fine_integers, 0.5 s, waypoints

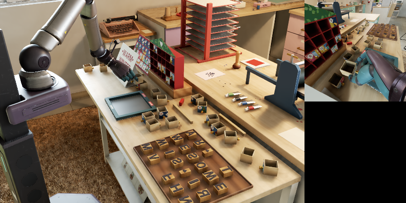R 570 52 98, 60 -6 -80, -10 -99 0, 25, tips 16 19 124, 15 73 125, 6 45 62, -10 43 56, -22 42 51. Base. Camera -339 -1151 788, 57 66 -49, 75 -66 -3
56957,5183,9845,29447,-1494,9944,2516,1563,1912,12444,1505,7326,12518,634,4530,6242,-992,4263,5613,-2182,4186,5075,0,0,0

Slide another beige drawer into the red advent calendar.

63798,830,9116,28556,-4288,9704,981,1662,3022,12286,1625,6228,12319,637,4452,6292,-1004,4287,5609,-2111,4107,5138,-22,-33,-1
